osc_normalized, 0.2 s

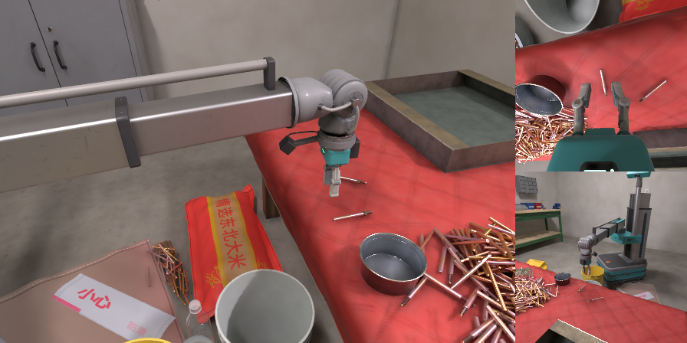R 635 739 97, 0 0 -100, -62 79 0, 30. Camera 816 193 516, -45 69 -56, 85 53 -3

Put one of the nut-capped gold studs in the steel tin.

[0.054, 0.053, 0.000, 0.000, 0.000, 0.045, 0.15]
